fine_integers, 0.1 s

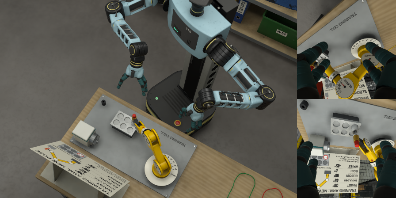R 493 70 1115, 38 29 -88, -58 82 2, 112, tips 19 -66 131, 19 66 131, -19 66 131, -19 -66 131. L 384 370 1101, 29 -6 -96, 21 98 0, 64, tips 19 40 131, 19 -40 131, -19 -40 131, -19 40 131. Camera 1012 800 2837, -29 -33 -90, -80 60 3
49258,7016,111468,-8038,25403,2293,11170,1857,-6635,13074,1857,6627,13100,-1857,6596,13111,-1857,-6550,13103,38393,37045,110065,2945,28281,-484,6436,1915,4046,13053,1857,-4010,13113,-1857,-4012,13110,-1857,4043,13106

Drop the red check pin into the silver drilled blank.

47880,3135,111806,-8060,25483,2251,11170,1857,-6558,13066,1857,6575,13086,-1857,6586,13069,-1857,-6587,13089,38394,37052,110066,2944,28284,-461,6506,1912,4050,13049,1857,-4035,13115,-1857,-4126,13093,-1857,4105,13089
